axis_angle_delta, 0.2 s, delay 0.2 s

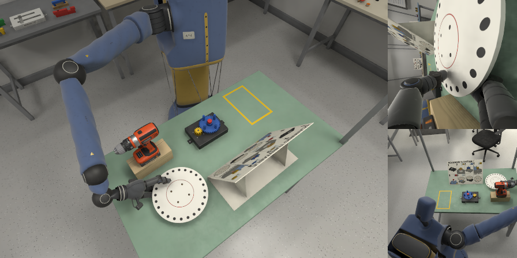R 906 -353 898, -15 87 -47, 8 -46 -88, 20, tips 0 -22 177, 15 21 178, -15 21 178. Base. Camera 1276 -276 1853, -54 11 -83, 24 97 -3

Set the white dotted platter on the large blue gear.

position: 0.0 0.0 0.0; gripper: 0.6; thumb: 0.0 0.8 0.0; index: 0.0 -0.8 0.0; middle: 0.0 -0.8 0.0
